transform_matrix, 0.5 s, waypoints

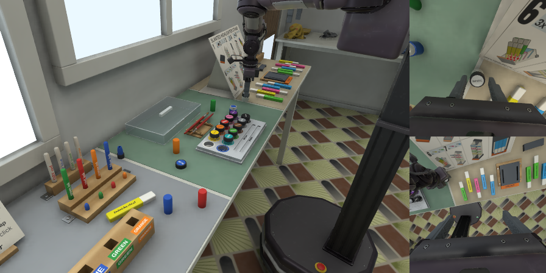R 406 -181 357, 0 0 -100, 11 -99 0, 110. L 488 11 45, 0 0 -100, 55 -84 0, 48. Base. Camera -118 1073 529, 53 -67 -52, -77 -64 4
right matrix: 0.994 0.110 0.002 0.406 0.110 -0.994 -0.001 -0.181 0.002 0.002 -1.000 0.357; gripper: 0.110
left matrix: 0.838 0.546 -0.001 0.488 0.546 -0.838 0.001 0.011 0.000 -0.001 -1.000 0.045; gripper: 0.048
base: 0.000 0.000 0.000

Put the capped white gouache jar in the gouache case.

right matrix: 0.995 0.102 -0.004 0.406 0.102 -0.995 0.001 -0.181 -0.004 -0.001 -1.000 0.357
left matrix: 0.838 0.546 0.001 0.488 0.546 -0.838 0.000 0.011 0.001 0.001 -1.000 0.037; gripper: 0.029
base: 0.000 0.001 0.000
